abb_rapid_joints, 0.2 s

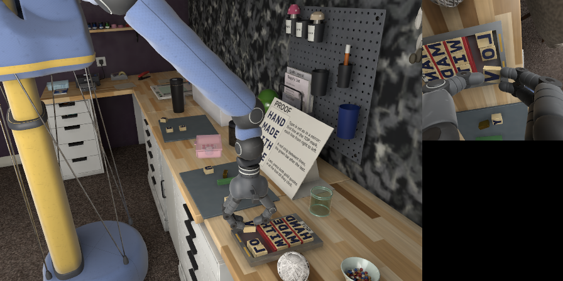R joints 65 85 -115 78 -41 6 -69, 418 -894 809, 0 0 -100, -92 39 0, 28, tips 0 -27 159, 15 23 160, -15 23 160. Torso joints 934. Base. Camera -36 -1573 1460, 41 82 -41, 89 -46 -4
MoveAbsJ [65.2,84.5,-114.7,78.4,-41.0,6.2,-69.5], vmax, fine, tool0;
g_MoveTo 27.7;
Set_thumb [0.0,-27.1,159.3];
Set_index [15.2,23.1,160.3];
Set_middle [-15.2,23.1,160.2];
Set_torso [933.7];
Set_base [0.0,0.0,0.0];

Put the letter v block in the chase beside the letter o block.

MoveAbsJ [69.0,83.6,-120.6,77.4,-38.5,7.0,-79.7], vmax, fine, tool0;
g_MoveTo 13.1;
Set_thumb [0.0,-17.3,154.8];
Set_index [15.2,15.2,157.2];
Set_middle [-15.2,15.3,157.0];
Set_torso [932.8];
